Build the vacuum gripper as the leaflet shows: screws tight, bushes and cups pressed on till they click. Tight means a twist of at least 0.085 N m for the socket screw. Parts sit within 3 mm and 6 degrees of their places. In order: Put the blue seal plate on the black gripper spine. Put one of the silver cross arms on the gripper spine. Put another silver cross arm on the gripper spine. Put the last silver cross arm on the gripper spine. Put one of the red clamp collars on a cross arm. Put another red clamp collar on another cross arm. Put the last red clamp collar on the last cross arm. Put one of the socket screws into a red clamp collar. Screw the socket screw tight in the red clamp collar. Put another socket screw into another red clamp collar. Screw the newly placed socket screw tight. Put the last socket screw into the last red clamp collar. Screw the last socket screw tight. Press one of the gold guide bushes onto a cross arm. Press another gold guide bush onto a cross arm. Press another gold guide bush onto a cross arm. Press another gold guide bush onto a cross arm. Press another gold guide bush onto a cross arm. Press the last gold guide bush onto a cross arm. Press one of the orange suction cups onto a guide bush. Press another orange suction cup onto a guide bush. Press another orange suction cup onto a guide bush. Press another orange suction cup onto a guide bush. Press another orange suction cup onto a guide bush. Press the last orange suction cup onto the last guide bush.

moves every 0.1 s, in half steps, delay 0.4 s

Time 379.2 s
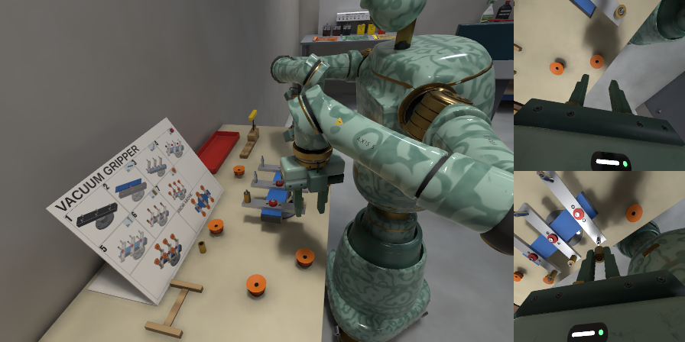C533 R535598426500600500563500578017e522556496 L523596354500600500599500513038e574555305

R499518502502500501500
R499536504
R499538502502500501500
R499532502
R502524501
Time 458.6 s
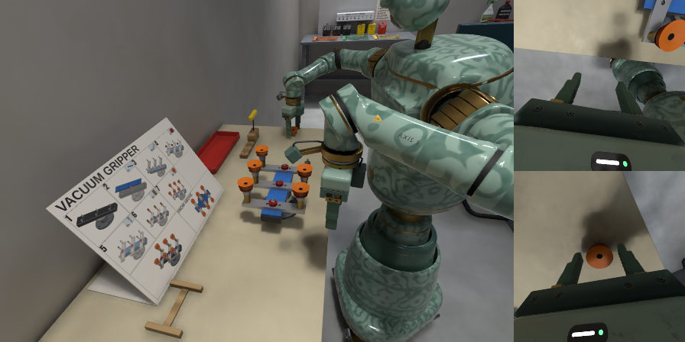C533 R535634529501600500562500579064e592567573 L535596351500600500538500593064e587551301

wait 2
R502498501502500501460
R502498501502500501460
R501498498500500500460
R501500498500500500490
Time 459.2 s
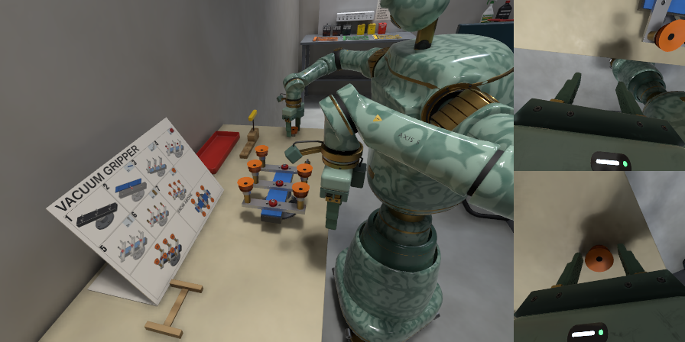C533 R535636529500600500562500579064e592568573 L535596351500600500538500593064e587551301

R500486500500500500490
R501464498500500500490
R502440484500500500490
R501422462500500500490
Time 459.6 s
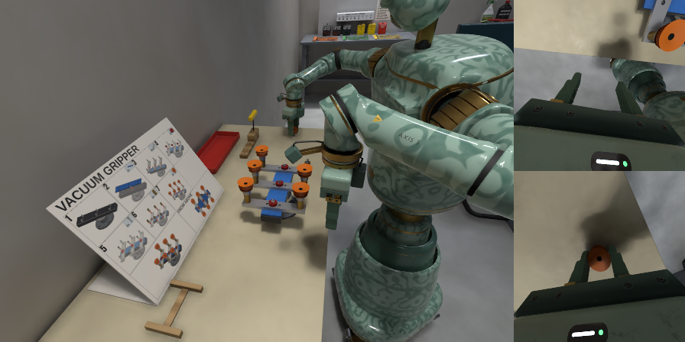C533 R535635529500600500562500579032e592568573 L535596351500600500538500593064e587551301

R499420440500502500490e459482489
R500430421e441482482
R500442408
R501454402498500499500
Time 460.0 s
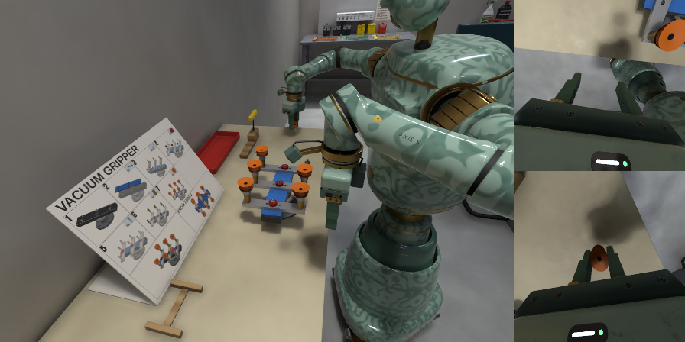C533 R535626527500600500562500579027e592566573 L535596351500600500538500593064e587551301

R502460398498502499500
R503466396
R501470396
R499474395
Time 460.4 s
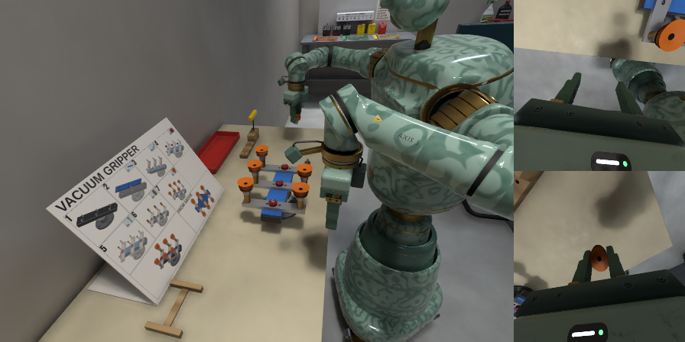C533 R535611509500600501562500578027e579563569 L535596351500600500538500593064e587551301

R501478396497502501500
R502482394
R502482394
R500484393500502500500
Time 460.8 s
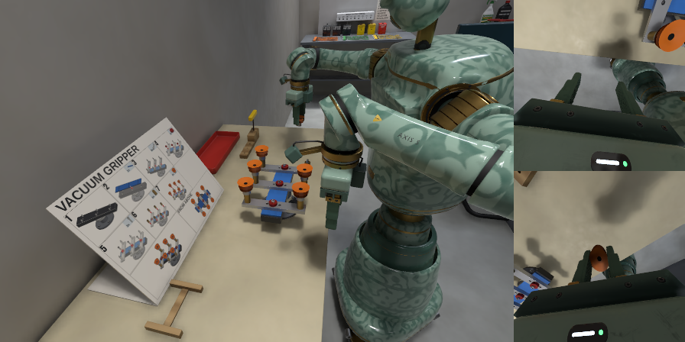C533 R536604485500600501563499578027e559561556 L535596351500600500538500593064e587551302

R500486393
R500488391
R500490393497502501500
R501492396
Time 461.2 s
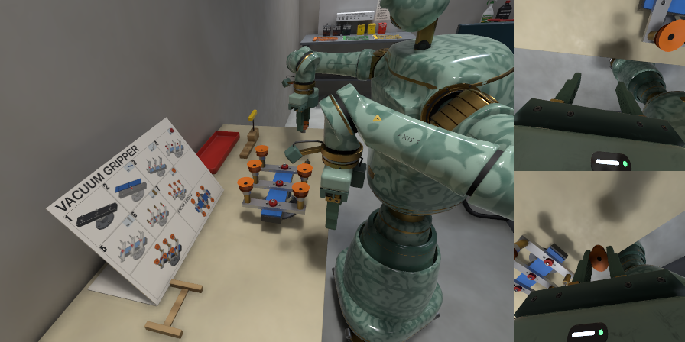C533 R536600462500600501564499577027e543560536 L535596351500600500538500593064e587551302

R500494408
R500496432
R498498459
hold
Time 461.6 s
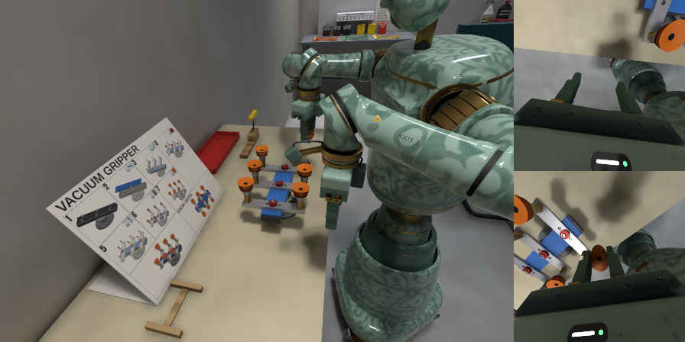C533 R536597438500600501565499576027e535557511 L535596351500600500538500593064e587551302

hold
hold
hold
hold
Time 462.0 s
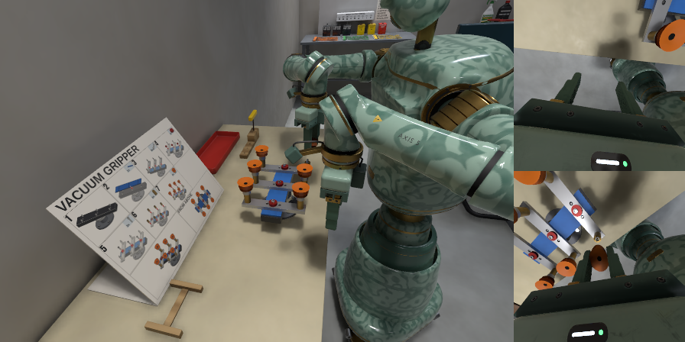C533 R537597425500600501565499576027e534555496 L535596351500600500538500593064e587551302

R497514503
R494528504
R494530504
R497526503501500503500
R499520502501500503490
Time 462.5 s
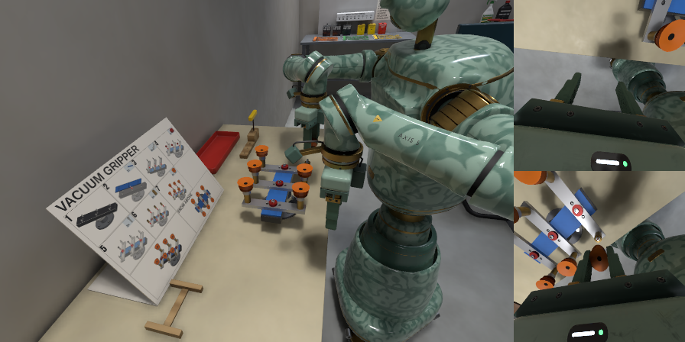C533 R537597425500600500565500576027e534556496 L535596351500600500538500593064e587551301

R500514500500500500490
R500512500500500500490
R500512500500500500490
R500510500500500500490
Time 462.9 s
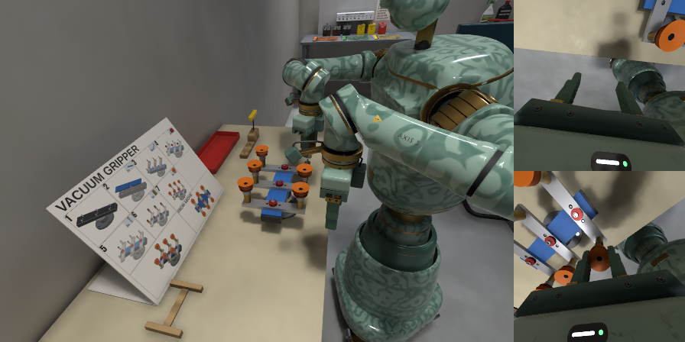C533 R535603426499600500565500576031e534559497 L535596351500600500538500593064e587551301

R500502500500500500490
R501498498499500502490
R501498498499500502490
hold
